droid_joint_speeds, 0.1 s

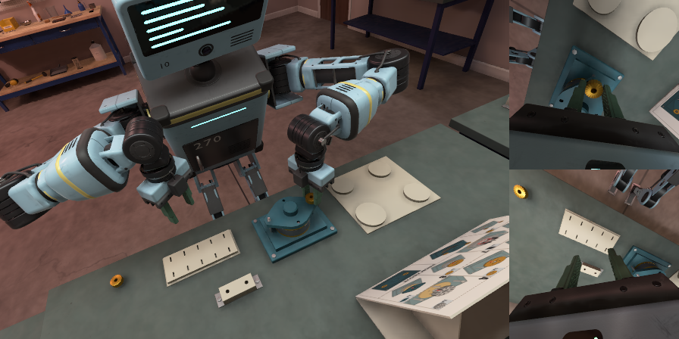R joints 129 46 -76 124 -72 103 -138, 392 -182 193, 0 0 -100, -62 78 0, 50. L joints 130 37 -97 115 98 -87 4, 443 141 102, 0 1 -100, 96 28 0, 30. Torso joints 382. Base. Camera 883 -105 676, -72 18 -67, 37 91 -16

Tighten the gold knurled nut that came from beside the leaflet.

[0.00, 0.00, 0.00, 0.00, 0.00, 0.00, 0.00, 0.55, 0.00, -0.01, 0.00, 0.00, 0.01, -0.01, 0.49, 1.00, 0.000, 0.000, 0.000, 0.00]
